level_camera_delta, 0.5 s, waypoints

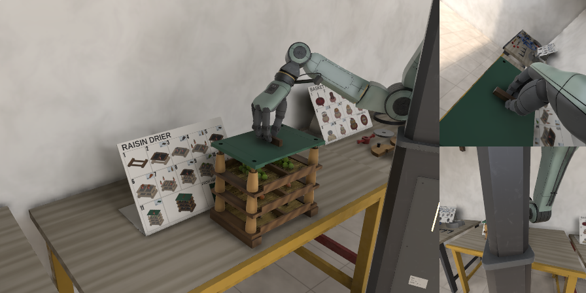R 161 483 1169, 0 100 -3, -78 -2 -62, 9, tips 20 42 149, 31 70 150, 8 70 150, -13 52 68. Base. Camera 782, 0 41 91, 100 -1 0

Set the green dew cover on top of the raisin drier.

R500513500500500500491t502517494i498489496m499491496r500499501 B500500500
